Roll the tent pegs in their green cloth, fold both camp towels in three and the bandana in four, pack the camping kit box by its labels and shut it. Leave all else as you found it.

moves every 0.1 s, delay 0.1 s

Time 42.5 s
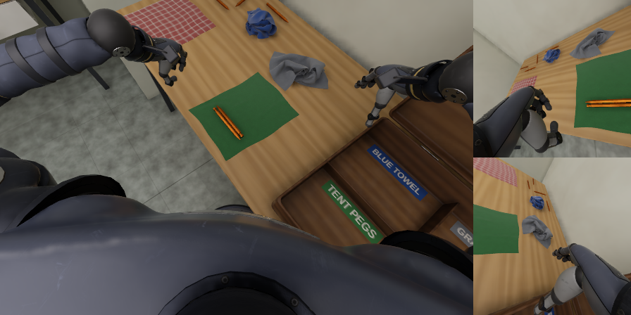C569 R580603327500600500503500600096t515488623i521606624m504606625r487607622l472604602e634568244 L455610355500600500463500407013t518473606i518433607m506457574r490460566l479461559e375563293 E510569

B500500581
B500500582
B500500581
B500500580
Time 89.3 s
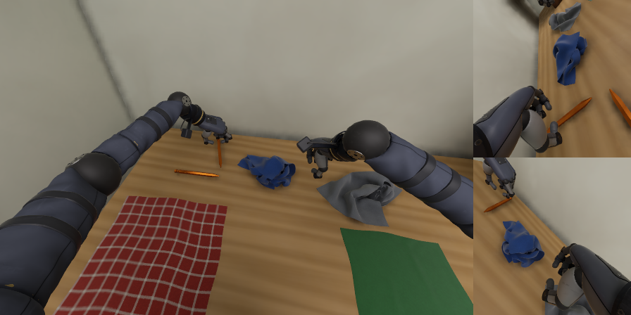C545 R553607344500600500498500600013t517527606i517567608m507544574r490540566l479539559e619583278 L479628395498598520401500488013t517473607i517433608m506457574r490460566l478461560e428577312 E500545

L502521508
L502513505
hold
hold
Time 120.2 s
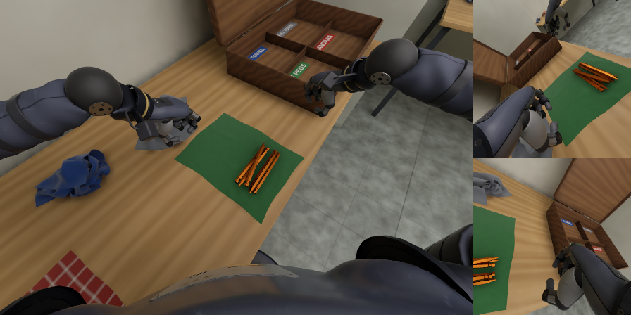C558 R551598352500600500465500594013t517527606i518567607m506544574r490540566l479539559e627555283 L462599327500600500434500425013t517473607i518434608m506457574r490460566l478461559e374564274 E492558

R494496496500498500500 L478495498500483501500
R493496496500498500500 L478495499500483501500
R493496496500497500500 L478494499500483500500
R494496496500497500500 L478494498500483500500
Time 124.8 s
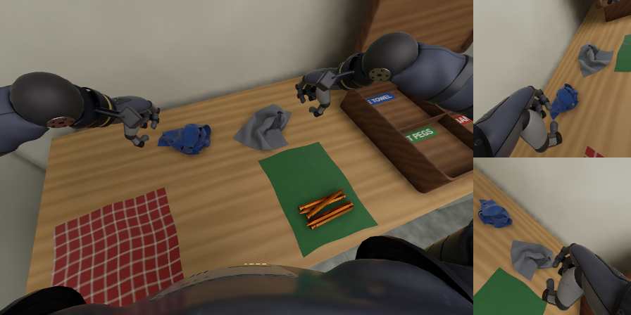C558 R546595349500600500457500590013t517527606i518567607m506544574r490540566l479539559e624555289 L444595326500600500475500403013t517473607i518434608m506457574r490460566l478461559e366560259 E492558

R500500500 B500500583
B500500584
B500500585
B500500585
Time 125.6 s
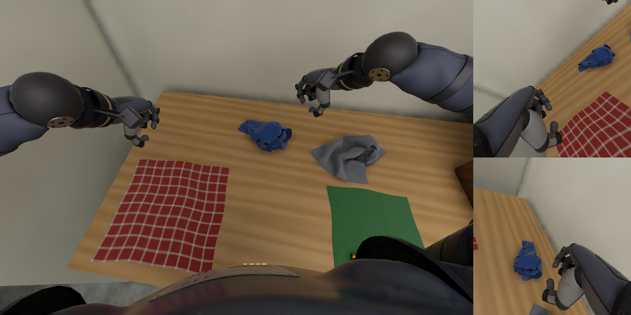C558 R546595349500600500457500590013t517527606i518567607m506544574r490540566l479539559e624555289 L444595326500600500475500403013t517473607i518434608m506457574r490460566l478461559e366560259 E492558

B500500580
B500500578
B500500575
B500500572
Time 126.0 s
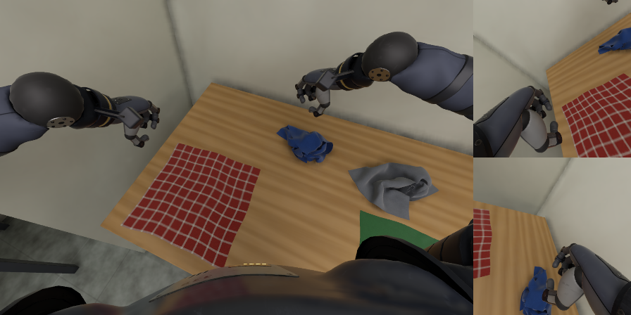C558 R546595349500600500457500590013t517527606i518567607m506544574r490540566l479539559e624555289 L444595326500600500475500403013t517473607i518434608m506457574r490460566l478461559e367560259 E492558

B500500569
B500500566
B500500561
B500500557
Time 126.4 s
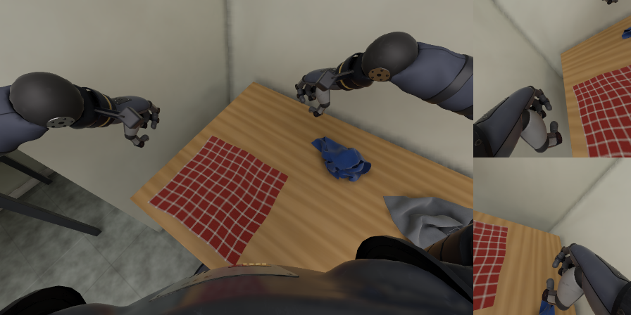C558 R546595349500600500457500590013t517527606i518567607m506544574r490540566l479539559e624555288 L444595326500600500475500403013t517473607i518434608m506457574r490460566l478461559e367560260 E492558

B500500552
B500500548
R501500499 B500500543
B500500538
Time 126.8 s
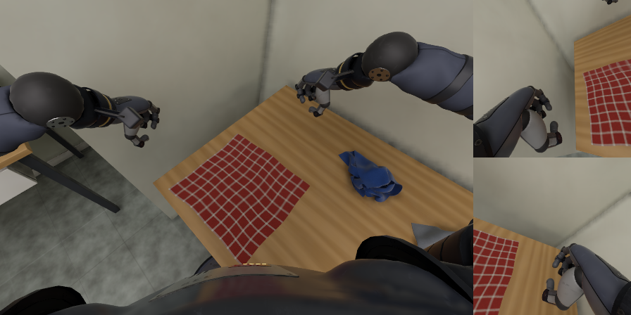C558 R546595349500600500457500590013t517527606i518567607m506544574r490540566l479539559e625555287 L444595326500600500475500403013t517473607i518434608m506457574r490460566l478461559e367560261 E492558

B500500532
L501499500 B500500527
R501500500 B500500521
R501500500500501500500 L501500501 B500500516
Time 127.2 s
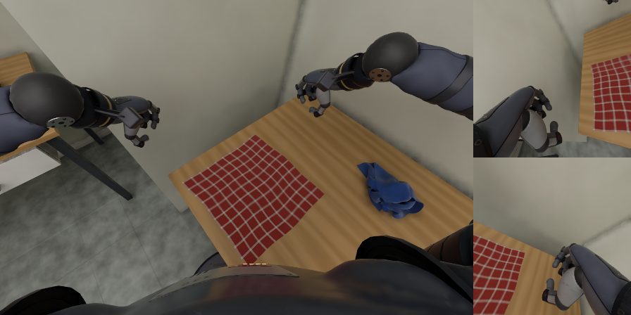C558 R546595349500600500457500590013t517527606i518567607m506544574r490540566l479539559e626555286 L445595326500600500475500403013t517473607i518434608m506457574r490460566l478461559e368560263 E492558

L501500501500501500500 B500500510
R501500500
B496500500
B488500499
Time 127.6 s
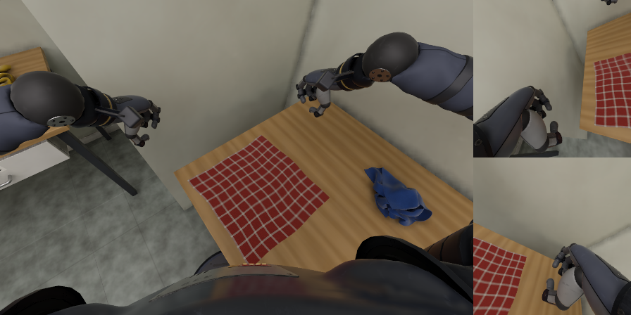C558 R547595349500600500458500591013t517527606i518567607m506544574r490540566l479539559e626555284 L445595326500600500474500404013t517473607i518434608m506457574r490460566l478461559e368560263 E492558

B478500500
B469500500
B460500500
R500498497 B453500499
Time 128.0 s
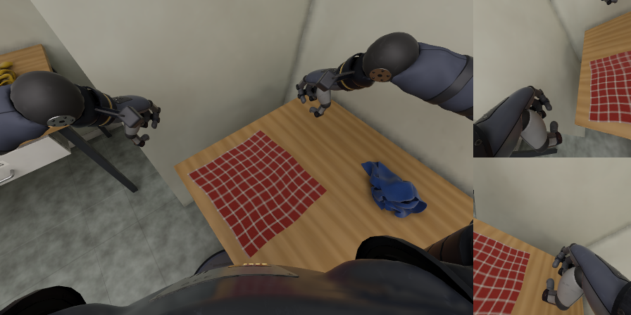C558 R547596349500600500458500591013t517527606i518567607m506544574r490540566l479539559e626555282 L445595326500600500474500404013t517473607i518434608m506457574r490460566l478461559e368560261 E492558

B447500499
B441500500
B436500500
B433500500
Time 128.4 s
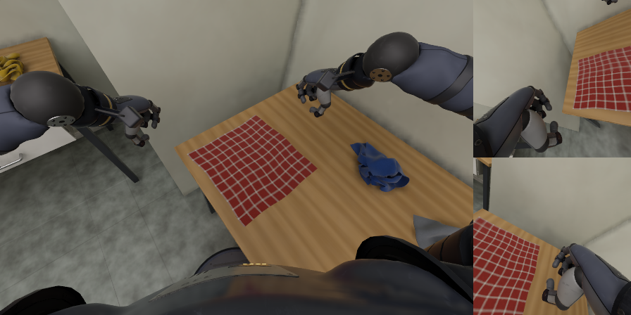C558 R547596349500600500458500591013t517527606i518567607m506544574r490540566l479539559e626555281 L445595326500600500474500404013t517473607i518434608m506457574r490460566l478461559e368560259 E492558

B432500500
B432500500
B433500500
B435500499
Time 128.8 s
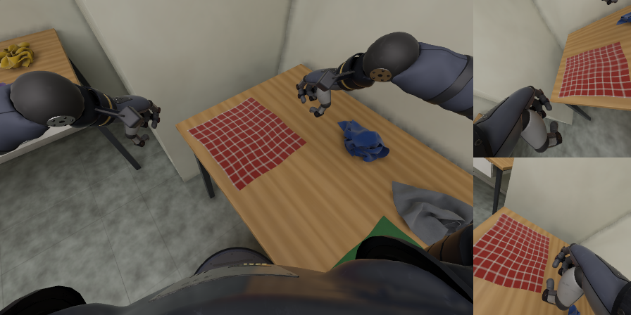C558 R547595349500600500458500591013t517527606i518567607m506544574r490540566l479539559e626555281 L445595326500600500474500404013t517473607i518434608m506457574r490460566l478461559e368560260 E492558

B439500499
B444500500
B450500500
B457500500
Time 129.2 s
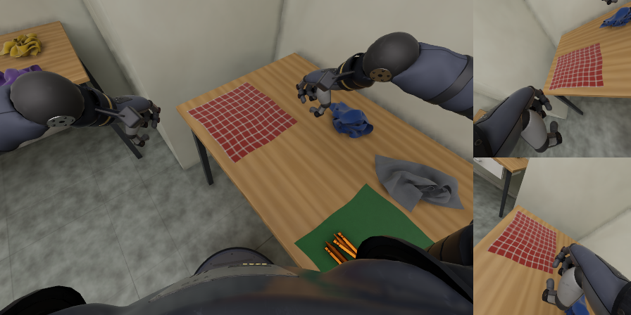C558 R547595349500600500458500591013t517527606i518567607m506544574r490540566l479539559e626555283 L445595326500600501474501403013t517473607i518434608m506457574r490460566l478461559e368560262 E492558

B465500500
B473500500
B482500500
hold
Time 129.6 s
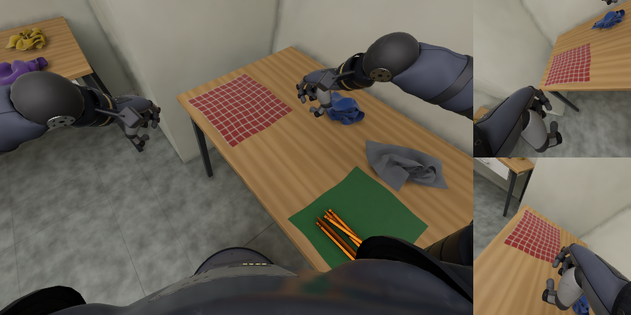C558 R547595349500600500458500591013t517527606i518567607m506544574r490540566l479539559e626555285 L445595326500600501474501403013t517473607i518434608m506457574r490460566l478461559e368560264 E492558

B499500496
B500500489
B500500479
B500500469
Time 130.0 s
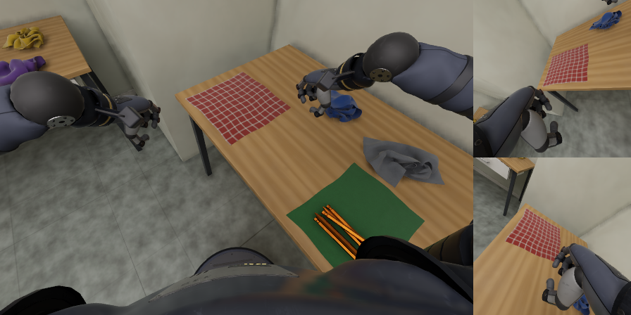C558 R547596349500600500458500591013t517527606i518567607m506544574r490540566l479539559e627555283 L445596326500600500474500403013t517473607i518434608m506457574r490460566l478461559e369560264 E492558

R502499498 L502499498 B500500460
B500500453
B500500446
L501500501 B500500439
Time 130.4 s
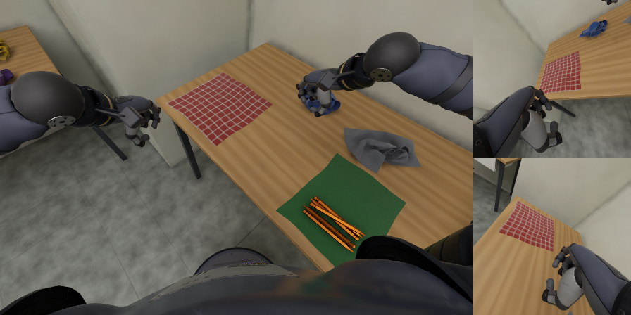C558 R547595349500600500458500591013t517527606i518567607m506544574r490540566l479539559e627555282 L445595326500600500474500403013t517473607i518434608m506457574r490460566l478461559e369560267 E492558

R501500499 B500500432
R502500499 B500500428
B500500424
L500500500 B500500422
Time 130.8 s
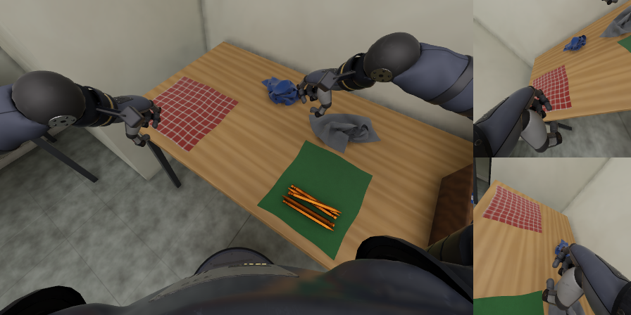C558 R547595349500600500458500591013t517527606i518567607m506544574r490540566l479539559e628555281 L445595326500600500474500404013t517473607i518434608m506457574r490460566l478461559e369560268 E492558

B500500420
B500500419
B500500420
B500500422
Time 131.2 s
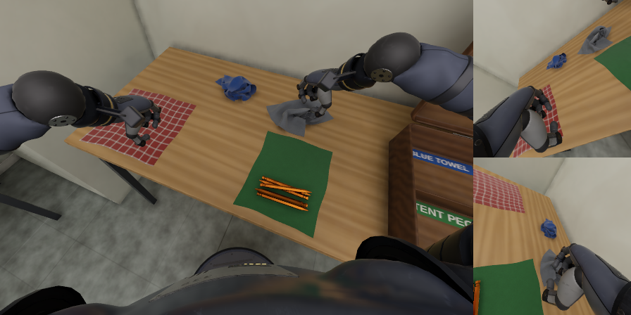C558 R547595349500600500458500591013t517527606i518567607m506544574r490540566l479539559e628555281 L445595326500600500474500404013t517473607i518434608m506457574r490460566l478461559e369560268 E492558

B500500424
B500500428
B500500434
B500500440
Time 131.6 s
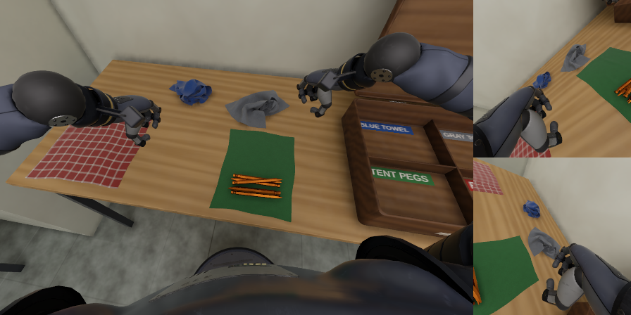C558 R547595349500600500458500591013t517527606i518567607m506544574r490540566l479539559e628555281 L445595326500600500474500404013t517473607i518434608m506457574r490460566l478461559e369560267 E492558

B500500446
B500500454
B500500462
R499500500 L499500499 B500500471
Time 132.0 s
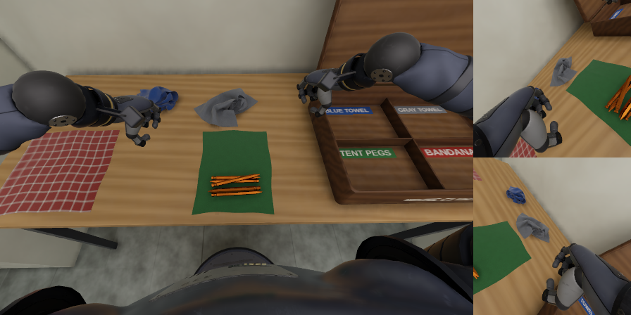C558 R547595349500600500458500591013t517527606i518567607m506544574r490540566l479539559e627555283 L445595326500600500474500403013t517473607i518434608m506457574r490460566l478461559e368560266 E492558

R498500500 B500500480
B500500490
L498500500
R499499500
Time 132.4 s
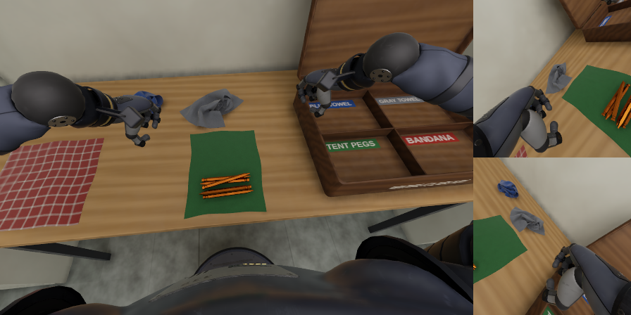C558 R547596349500600500458500591013t517527606i518567607m506544574r490540566l479539559e626555285 L445595326500600500474500404013t517473607i518434608m506457574r490460566l478461559e368560264 E492558

hold
hold
hold
E506500
E521500
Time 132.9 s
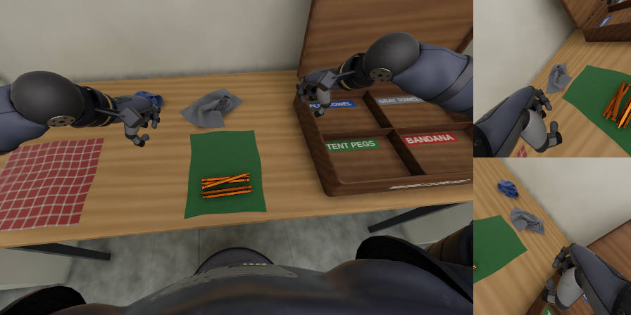C558 R547595349500600500458500591013t517527606i518567607m506544574r490540566l479539559e626555285 L445595326500600500474500404013t517473607i518434608m506457574r490460566l478461559e368560264 E492558

E533500
E532500
hold
hold
